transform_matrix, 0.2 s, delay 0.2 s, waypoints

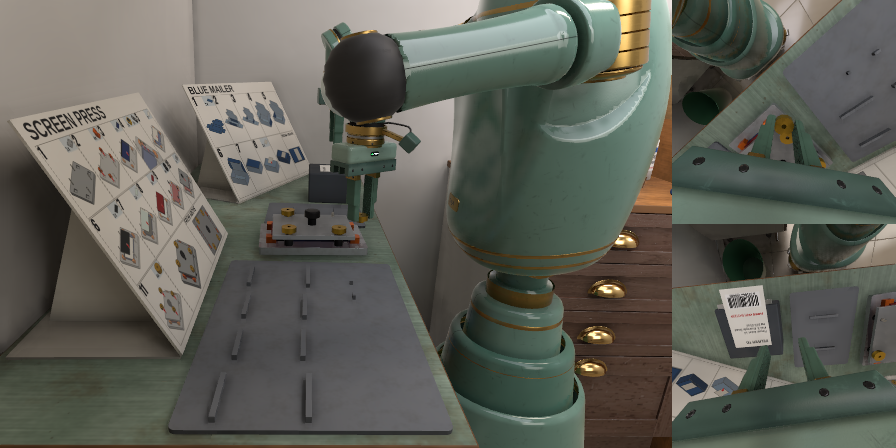R 361 -299 162, 0 0 -100, -13 99 0, 40. L 331 48 86, 0 1 -100, 80 61 0, 25. Base. Camera 429 876 334, -6 -95 -31, -100 5 5
right matrix: -0.991 -0.134 -0.003 0.361 -0.134 0.991 -0.003 -0.299 0.003 -0.002 -1.000 0.162; gripper: 0.040
left matrix: -0.606 0.795 -0.002 0.331 0.795 0.607 0.005 0.048 0.006 0.002 -1.000 0.086; gripper: 0.025
base: 0.000 0.000 0.000

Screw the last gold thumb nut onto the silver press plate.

right matrix: -0.991 -0.134 -0.003 0.361 -0.134 0.991 -0.002 -0.299 0.003 -0.002 -1.000 0.162
left matrix: -0.889 0.457 0.001 0.346 0.457 0.889 -0.003 0.006 -0.002 -0.002 -1.000 0.086; gripper: 0.023
